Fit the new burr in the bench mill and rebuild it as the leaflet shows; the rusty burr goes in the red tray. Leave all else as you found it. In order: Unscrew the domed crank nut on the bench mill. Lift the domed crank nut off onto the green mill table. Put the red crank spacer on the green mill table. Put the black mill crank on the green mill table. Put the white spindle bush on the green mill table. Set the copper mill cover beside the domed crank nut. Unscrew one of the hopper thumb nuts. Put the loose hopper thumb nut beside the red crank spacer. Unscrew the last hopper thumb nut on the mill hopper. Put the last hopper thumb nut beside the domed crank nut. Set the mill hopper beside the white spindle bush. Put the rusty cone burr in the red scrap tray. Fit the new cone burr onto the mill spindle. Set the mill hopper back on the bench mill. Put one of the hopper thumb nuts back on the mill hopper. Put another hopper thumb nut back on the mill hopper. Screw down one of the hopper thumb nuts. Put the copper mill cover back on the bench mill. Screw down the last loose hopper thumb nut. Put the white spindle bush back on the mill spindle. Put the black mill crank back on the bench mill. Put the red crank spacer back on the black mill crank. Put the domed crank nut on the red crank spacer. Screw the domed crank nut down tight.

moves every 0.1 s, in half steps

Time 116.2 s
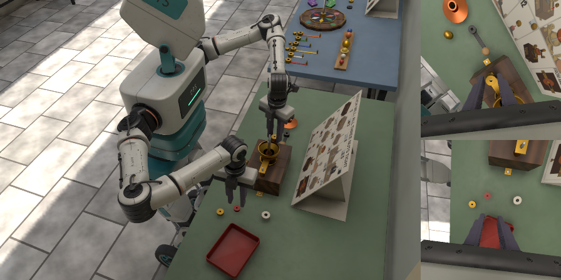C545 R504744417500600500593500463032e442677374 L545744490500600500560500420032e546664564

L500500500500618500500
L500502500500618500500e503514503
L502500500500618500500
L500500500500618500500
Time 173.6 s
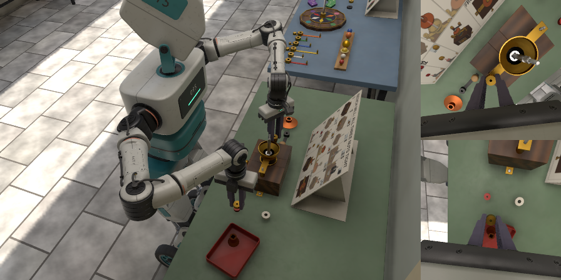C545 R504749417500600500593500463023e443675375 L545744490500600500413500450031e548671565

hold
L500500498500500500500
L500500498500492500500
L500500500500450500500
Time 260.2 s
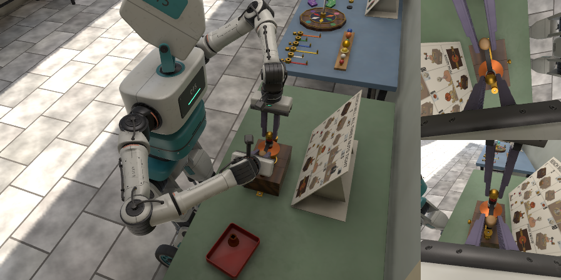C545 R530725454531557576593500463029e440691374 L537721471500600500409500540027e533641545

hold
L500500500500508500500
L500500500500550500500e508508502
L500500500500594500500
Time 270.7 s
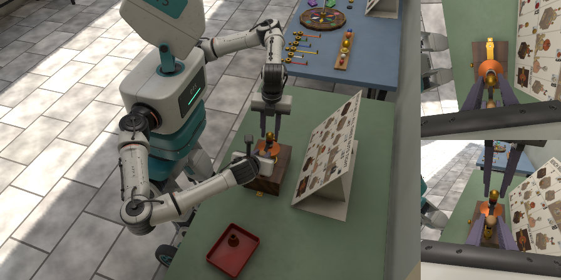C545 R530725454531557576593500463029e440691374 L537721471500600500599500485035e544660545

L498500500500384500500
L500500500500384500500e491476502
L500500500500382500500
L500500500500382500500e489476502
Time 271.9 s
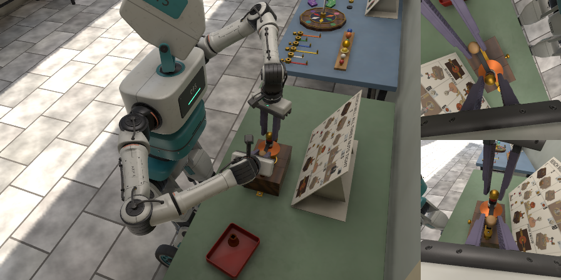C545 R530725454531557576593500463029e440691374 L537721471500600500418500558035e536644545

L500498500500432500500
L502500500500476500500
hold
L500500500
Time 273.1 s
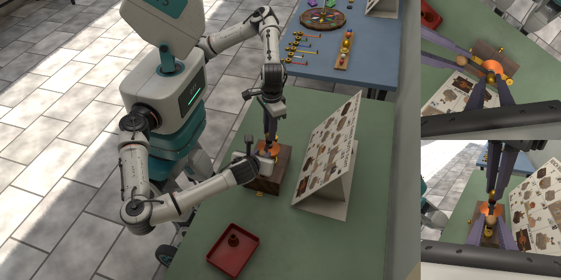C545 R530725454531557576593500463029e440691374 L537721471500600501478499597026e538647545

L500500498500618502500
L500502500498618500500e514524503
L500502500498618500500
L500502500498618500500
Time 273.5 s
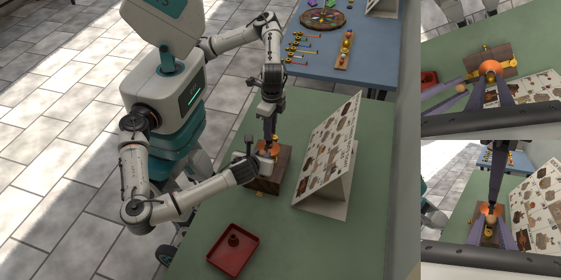C545 R530725454531557576593500463029e440691374 L537721471500600500562499578026e541653546

L500502498500618500500e510522500
L500502500500618502500
L500502500500618502500e508520500
L500502500500618500500
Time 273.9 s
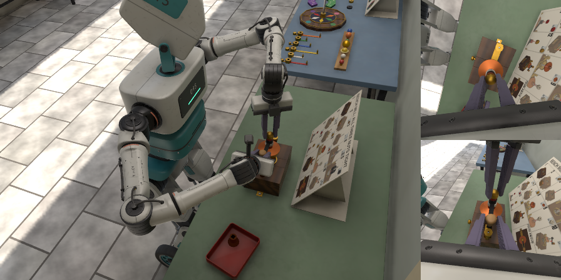C545 R530725454531557576593500463029e440691374 L537721471500600500600500501026e543658546

L498502500500618500500
L500502500500618500500e506518501
L500502500500618502500
L500502500500618500500
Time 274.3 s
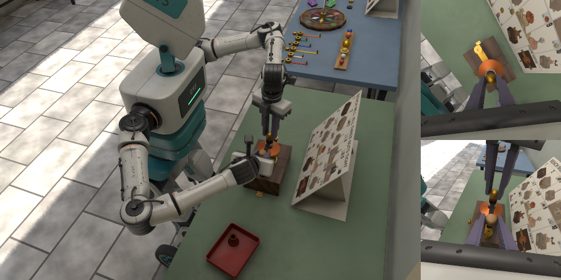C545 R530725454531557576593500463029e440691374 L537721471500600500563500422026e544662545

L500502500500618500500e504516499
L500502500500618500500
L500502500500618500500
L500502500500618500500e503514497
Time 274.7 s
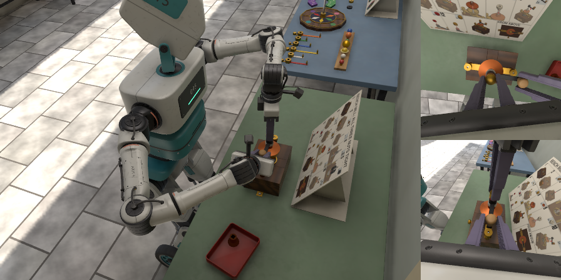C545 R530725454531557576593500463029e440691374 L537721471500600501479501402026e545666544

L500502500500618500500
L500502500500618500500
L500502498500610502514e502510500
L500502498500568502509
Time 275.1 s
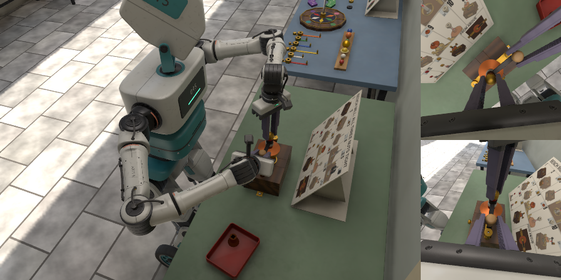C545 R530725454531557576593500463029e440691374 L537721471500600501414500449026e546669544

L498502500498524500500
L498502500
hold
hold
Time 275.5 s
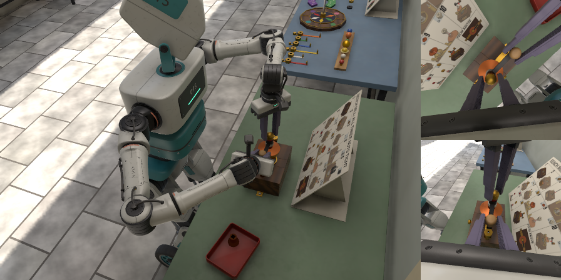C545 R530725454531557576593500463029e440691374 L537721471500600500412500453035e546669544

L500500500500490500500
L500500500500450500500
L500498500500406500500
L500498498500386500500e497486503
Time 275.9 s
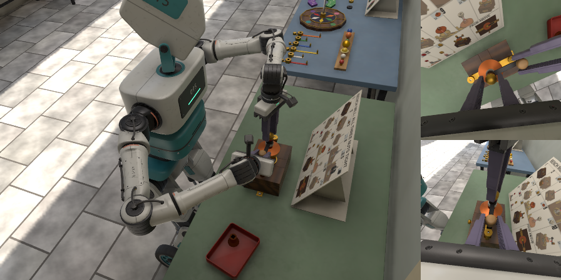C545 R530725454531557576593500463029e440691374 L537721471500600500444500417035e546669544

L500500498500382500500
L500500500500382500500e497482505
L500500500500382500500
L502500500500382500500
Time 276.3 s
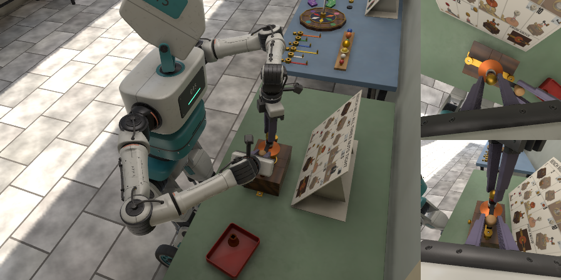C545 R530725454531557576593500463029e440691374 L537721471500600500529500404035e545665545

L500500500500382500500e495482503
L500500500500382500500
L500500502500382500500
L500500502500382500500e493480503
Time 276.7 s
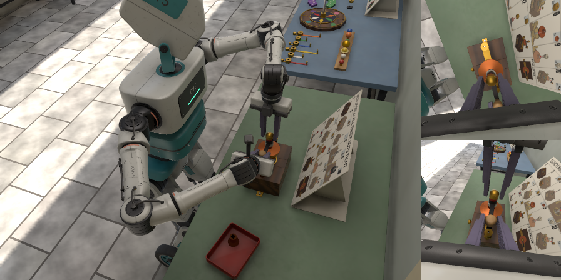C545 R530725454531557576593500463029e440691374 L537721471500600500593500463035e544662545

L500498500500382500500
L500500500500382500500e493480503
L500500500500384500500
L500500500500384500500e491476502
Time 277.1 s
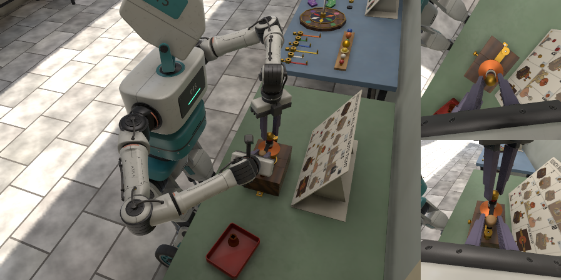C545 R530725454531557576593500463029e440691374 L537721471500600500587499549035e542657546

L500500498500382500500
L500500500500382500500e489476502
L500500500500382500500
L498500500498382500500e487474501
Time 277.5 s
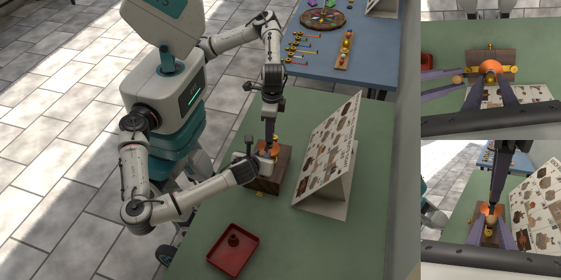C545 R530725454531557576593500463029e440691374 L537721471500600501515499599035e540652546

L498500500498382500500
L500500500500382500500e484472500
L502500500500382500500
L500498500500384500500
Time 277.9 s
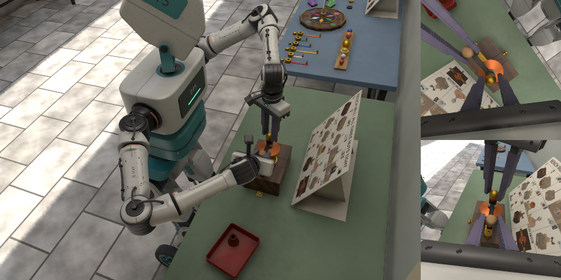C545 R530725454531557576593500463029e440691374 L537721471500600501432500574035e537646545

L500500500498392500480e482472498
L500500500498432500500
L500500500500476500500
L500500500
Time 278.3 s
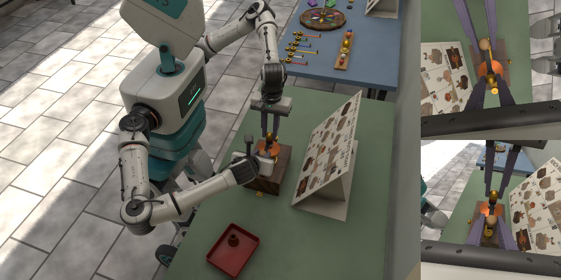C545 R530725454531557576593500463029e440691374 L537721471500600500408500540026e534642545

L500500500500508500500
L500500500500550500500
L500500500500594500500
L500500500500614502500e518526504
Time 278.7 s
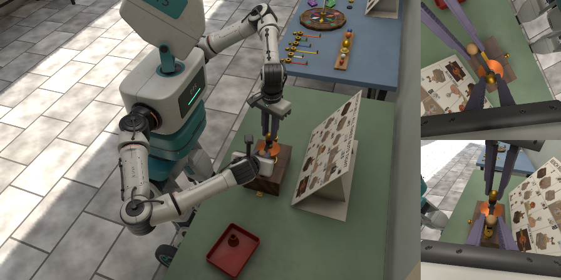C545 R530725454531557576593500463029e440691374 L537721471500600500437500578026e536645545

L500500500500618502500
L500500500500618500500
L500500500500616500500e514524503
L500500500500616500500
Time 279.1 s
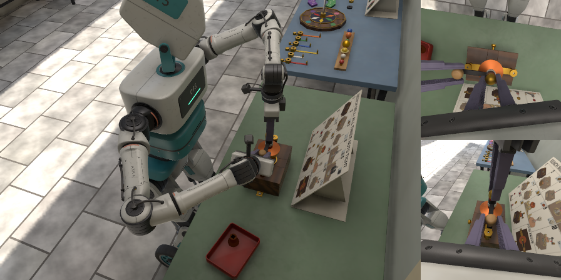C545 R530725454531557576593500463029e440691374 L537721471500600500521500598026e540651546

L500500500500618500500
L500500500500618500500e510522502
L500500500500618500500
L500500500500618500500e508520502
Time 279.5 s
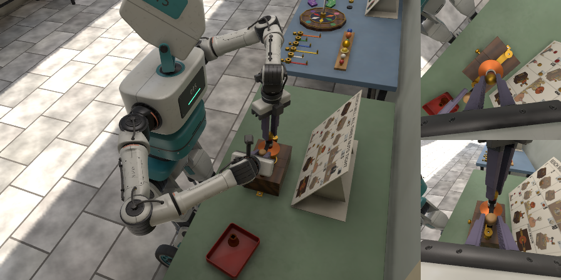C545 R530725454531557576593500463029e440691374 L537721471500600501590499545026e542656546

L500500500500618502500
L500500502500616502500e508520502
L500500502498616500500
L500500502498618500500
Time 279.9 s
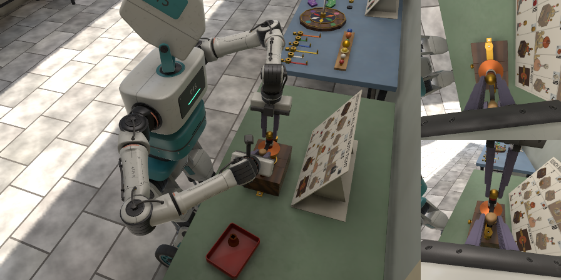C545 R530725454531557576593500463029e440691374 L537721471500600500591500459026e544661546

L500500500500618500500e505516497
L500500500500618500500
L500500500500616500500
L500500500500604500500e503512497
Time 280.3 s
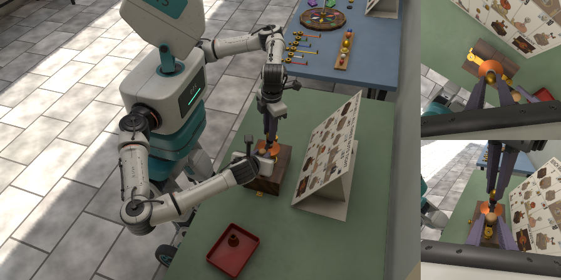C545 R530725454531557576593500463030e440691374 L537721471500600500527500404026e545665545

L500500500500590500500
L500500500500578500500
L500500500500568500500
L498500500500558500500e500502500
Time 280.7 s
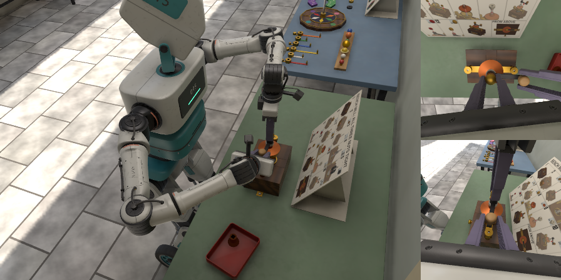C545 R529725454530557576593500463030e440691374 L537721471500600500473500404026e546667545

L498500500500548500500
L498500501500530500500
hold
hold
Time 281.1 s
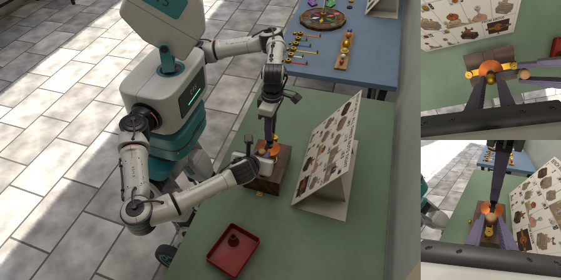C545 R529725454530557576593500463030e440691374 L537721471500600500457500410026e546668545

R500500500500500500500
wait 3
R500500500
hold
hold
L500500500
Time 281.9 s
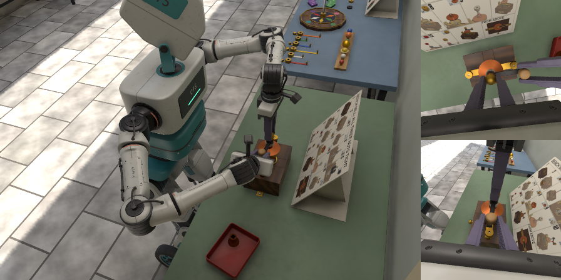C545 R529725454530557576593500463030e440691374 L537721471501600500457500410026e546668545

R500500500500500500516 L500500500500500502515
L500500500500500500514
hold
hold
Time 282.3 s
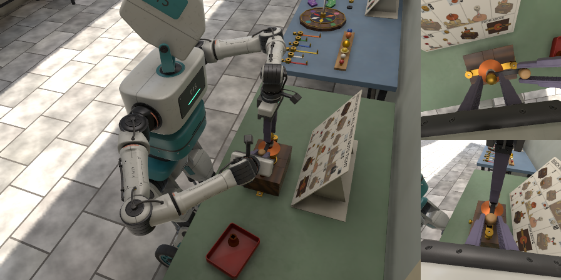C545 R529725454530557576593500463029e440691374 L537721471501600500457500410041e546668545

L500500500
hold
R500500500500500500525
R498492491 L500488500
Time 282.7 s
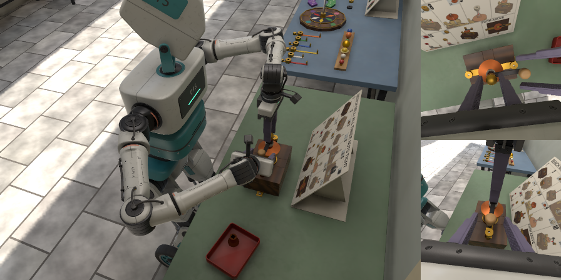C545 R529725454530557576593500463071e440691374 L537721471500600500457500410040e546668545

R494480474498502500500 L500468500
R486466454 L500444500
R477454439 L500428502e484448498
R473448432 L504428519e483440519
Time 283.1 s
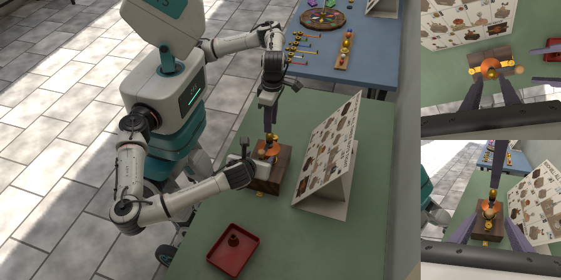C545 R526716443531558576593500462071e434689373 L537708472501600500456500410040e544661544

R471446432 L511438542500500500530e486444540
R476456443 L517454568e493462564
R483468459 L521470587e494470585
R491482477 L523480594e493478591
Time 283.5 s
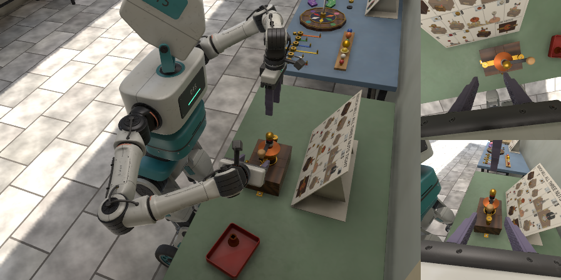C545 R521708431531558576593500462071e427686372 L541699488501600499457500410070e542652558

L522482591e492492585
L517486576e495504567
L513490557e493500548
L507494530e492492527
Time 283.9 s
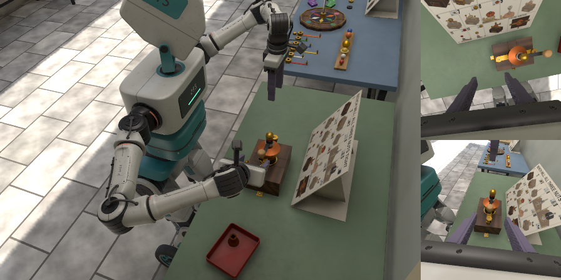C545 R521707431531558576593500462071e427686372 L545696503500600499456500410070e540651574

L504498511502500500500
hold
hold
hold
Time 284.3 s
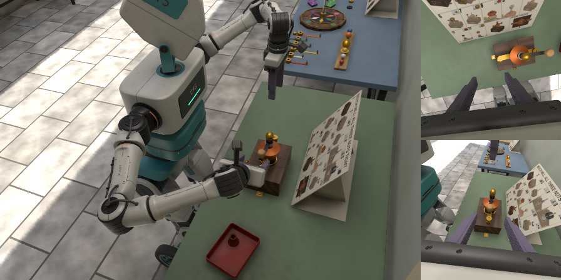C545 R521707431531558576593500462071e427686372 L545696503500600500456500410070e539650575

hold
hold
hold
hold
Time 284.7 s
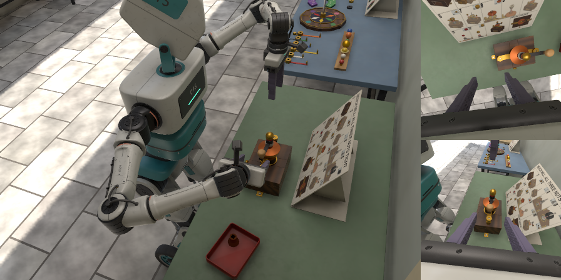C545 R521707431531558576593500462071e427686372 L545696503500600500456500410070e539650575

hold
hold
hold
hold
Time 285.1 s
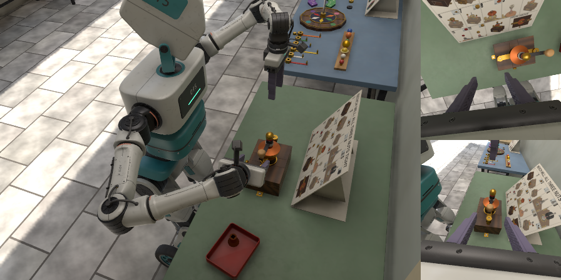C545 R521707431531558576593500462071e427686372 L545696503500600500456500410070e540650575

done
